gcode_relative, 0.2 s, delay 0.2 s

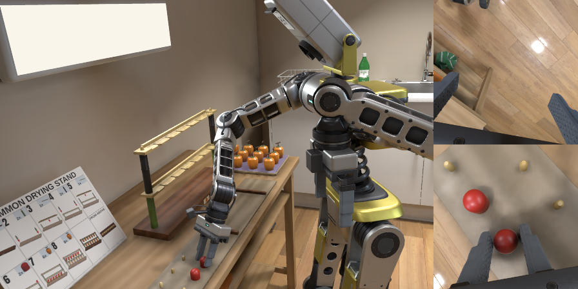R 476 51 809, 38 25 -89, 54 -84 0, 33. L 220 400 1131, 0 0 -100, 0 100 0, 110. Base. Camera 477 1035 1489, -7 -95 -31, -99 10 -9

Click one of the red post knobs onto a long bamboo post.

T1 G91 G1 X-0.1 Y0.1 Z8.0 A0.0 B0.0 C0.0 S0.5
